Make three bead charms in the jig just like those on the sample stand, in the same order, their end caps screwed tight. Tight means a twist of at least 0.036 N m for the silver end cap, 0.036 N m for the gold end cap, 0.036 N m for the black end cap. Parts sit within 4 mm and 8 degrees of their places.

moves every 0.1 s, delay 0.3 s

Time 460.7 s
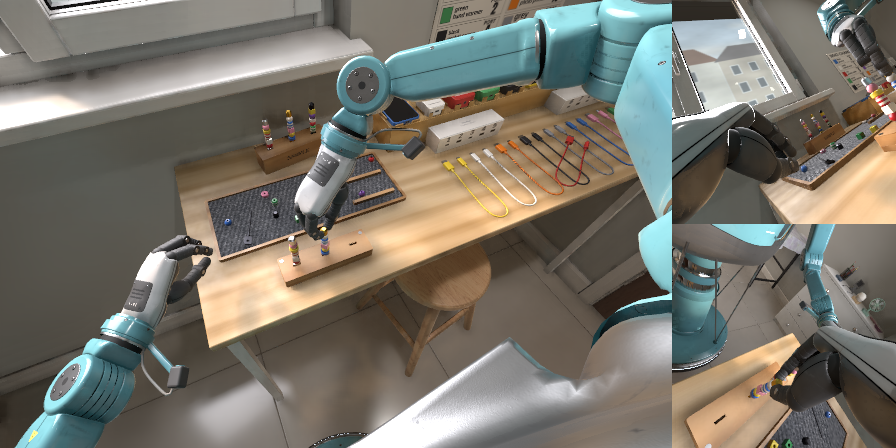C553 R496604327501600502428502431000t513536623i516558624m507545563e576534332 L446615320532559575500579438002t515462624i521445625m504444625e413602201

R500501500
R500501500500502500500
hold
hold
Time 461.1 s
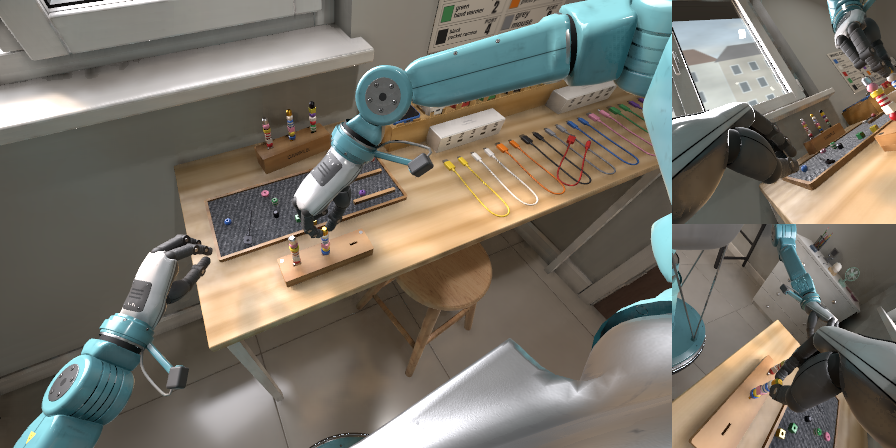C553 R497604327501600502413502451000t514536623i516558624m507545563e581531330 L446615320531559575500579438002t515462624i521445625m504444625e413601200

Rt503510497i501491497
Rt501503499i500497499
Rt500499500i500501500
Rt500499500i500501500
Rt500499500i500502500
Rt501498500i500502500
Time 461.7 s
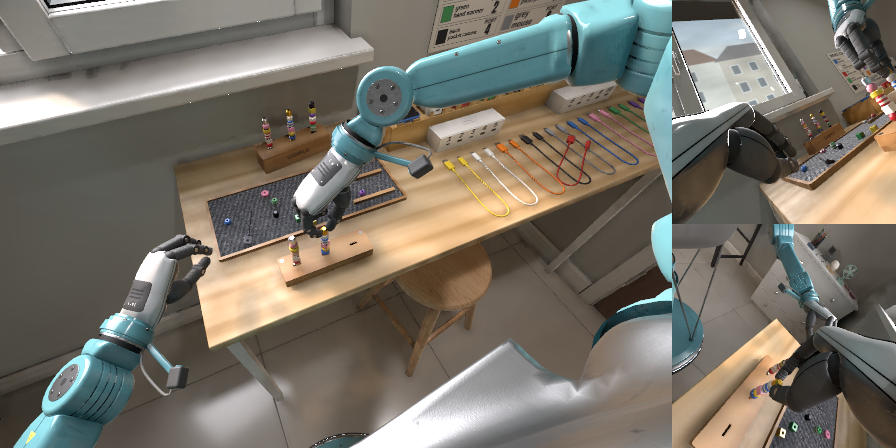C553 R496604327501600502413502451000t514536623i516558624m507545563e581531330 L446615320531559575500579438002t515462624i521445625m504444625e413601200

Rt501498500i500502500
hold
Rt501497501i500502501m500500502
Rt500496501i499503501m500499507
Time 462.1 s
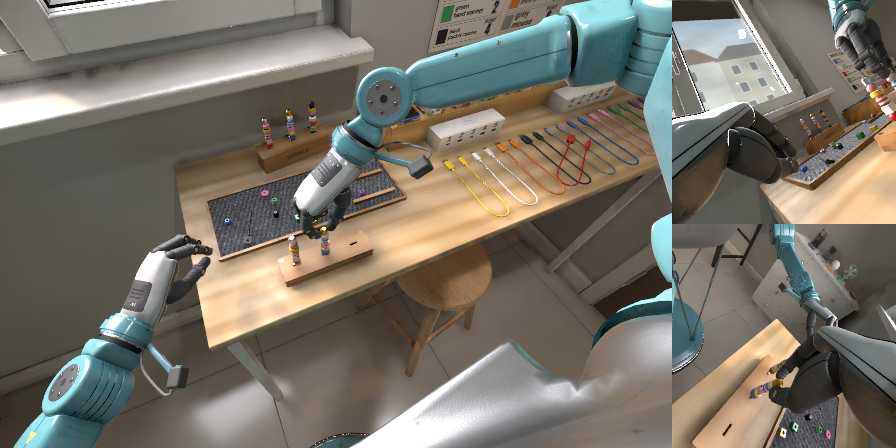C553 R496604327501600502413502451004t514533623i516561624m507545563e581531330 L446615320532559575500579438002t515462624i521445625m504444625e413601200

Rt500496501i499503501m500499505
Rt500497500
Ri500501500m499499504
Rt501499500i500501500
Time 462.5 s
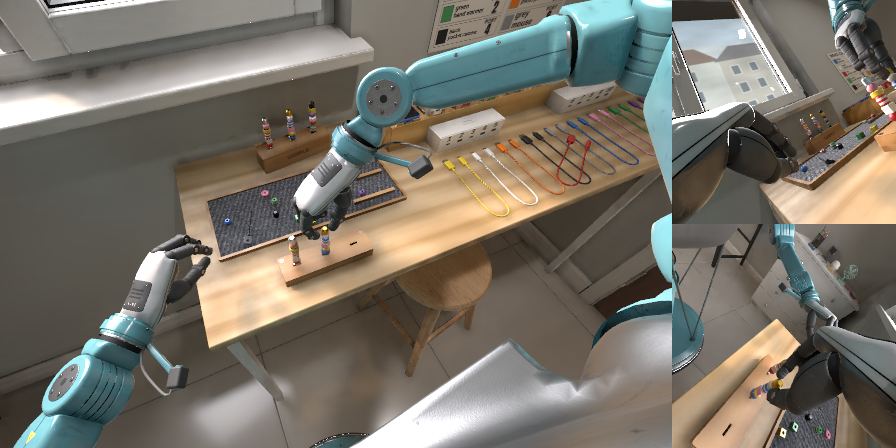C553 R496604327501600502413502451008t515531624i516563625m507544566e581531330 L446615320532559575500579438002t515462624i521445625m504444625e413601200

R500498500500499500500
R499494500500497500500m500500502
R499490500500494500500m500501502
R499489500500490500500
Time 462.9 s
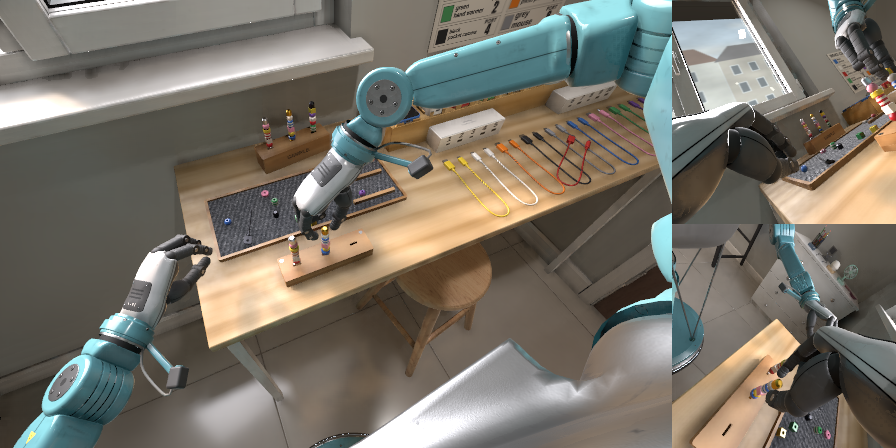C553 R496604327501600502413502451011t515528624i515566625m506543572e581531330 L446615320531559575500579438002t515462624i521445625m504444625e413601200

R498490499500487500500
R495492498499485500500
R493495498499485500500
R492499497499484500500e481500505
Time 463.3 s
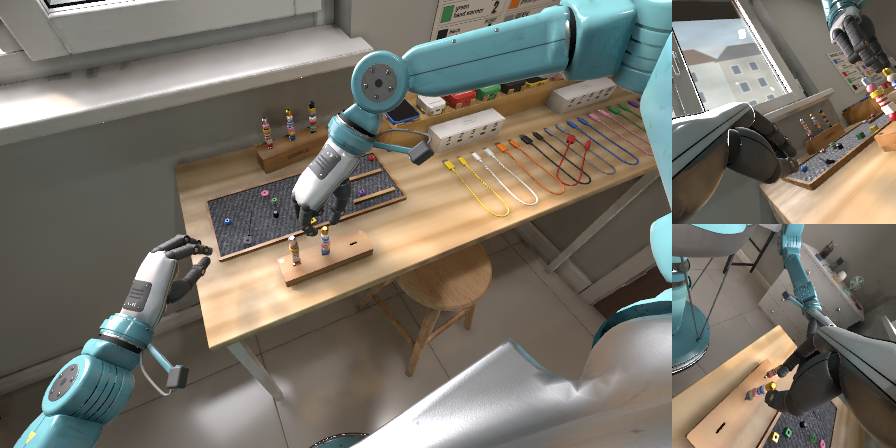C553 R496600327501600502419502442012t515528624i515566626m506543574e581530330 L446615320531559575500579438002t515462624i521445625m504444625e413601200

R491500496500484500500
R490500495500484500500
R489500495500484499500
R488500496499484500500
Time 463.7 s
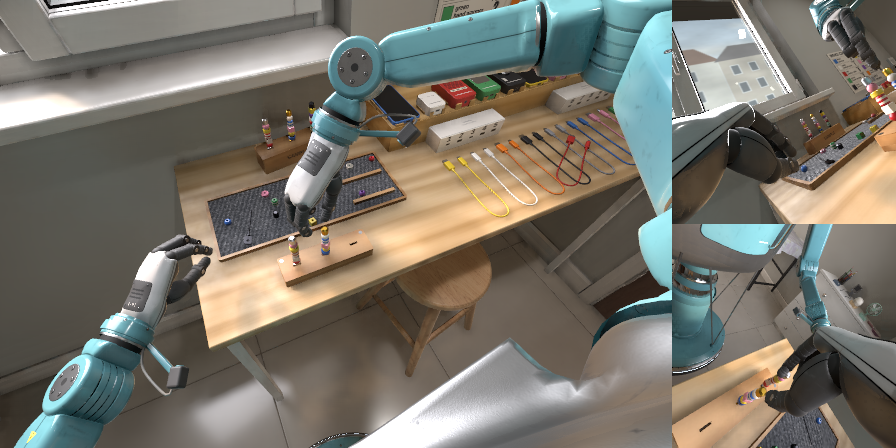C553 R493598326500600501434501425012t515528624i515566626m506543574e574531332 L446615320532559575500579438002t515462624i521445625m504444625e413601200

R488500496499484500500
R488500496500484500500
R489501497500485500500
R491503497500487500500e478500500
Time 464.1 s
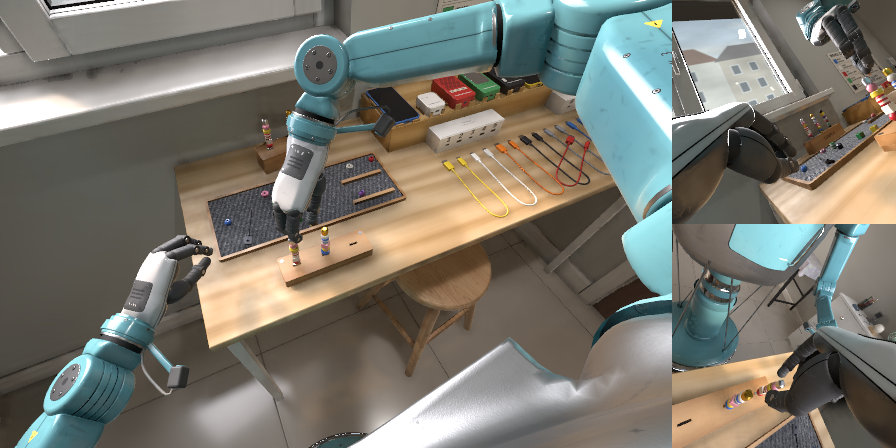C553 R489599324500600501451501413012t515528624i515566626m506543574e565533334 L446615320532559575500579438002t515462624i521445625m504444625e413601200

R494504498500489500500
R497503500500492500500
R498505501500496500500
R499506502
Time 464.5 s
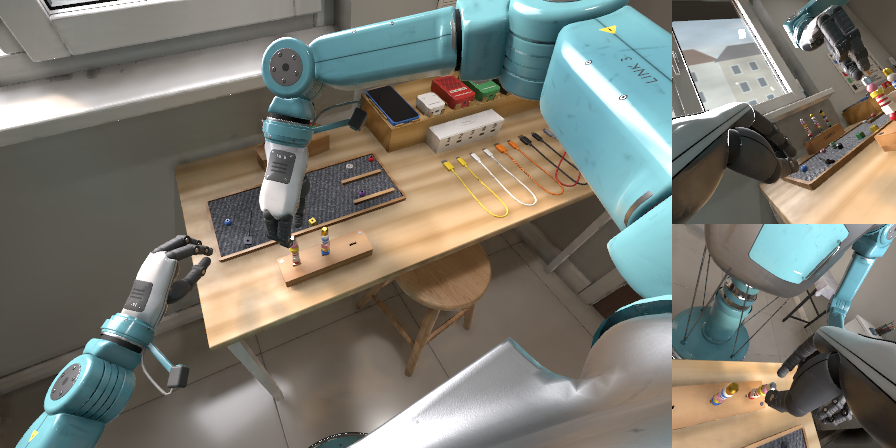C553 R484600323500600500472500404012t515528624i515566626m506543574e555534335 L446615320531559575500579438002t515462624i521445625m504444625e414602200

R500508501
R501507500
R501506500
R500504500
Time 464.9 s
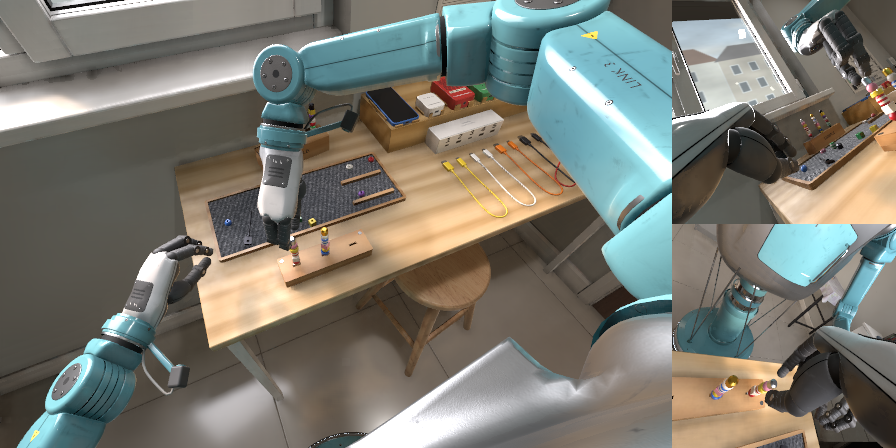C553 R483602323500600500478500403012t515528624i515566626m506543574e552536335 L445616321532559575500579438002t515462624i521445625m504444625e414602201

R500503500
hold
hold
hold
